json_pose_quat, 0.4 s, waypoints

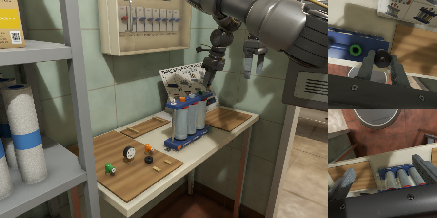R 281 -2 314, 0 0 -100, 0 100 0, 110. L 502 -59 231, 26 -2 -97, -6 -100 0, 30. Base. Camera -16 883 481, 60 -73 -34, -77 -64 1
{"right": {"position": [0.281, -0.002, 0.314], "rotation": [0.000, 0.001, 1.000, 0.001], "gripper": 0.110}, "left": {"position": [0.502, -0.059, 0.231], "rotation": [0.004, 0.991, -0.030, 0.130], "gripper": 0.030}, "base": [0.000, 0.000, 0.000]}

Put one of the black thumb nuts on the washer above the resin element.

{"left": {"position": [0.503, -0.059, 0.221], "rotation": [0.006, 0.987, -0.030, 0.156], "gripper": 0.021}}
